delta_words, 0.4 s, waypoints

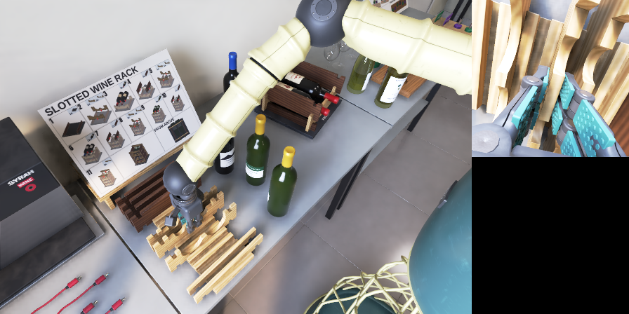R -134 850 440, 0 100 0, -70 0 72, 16. Base. Camera 1708, 0 77 63, 100 0 0

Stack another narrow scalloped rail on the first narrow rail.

R down 1 away 1 tipaway 0 close 16 B500500500
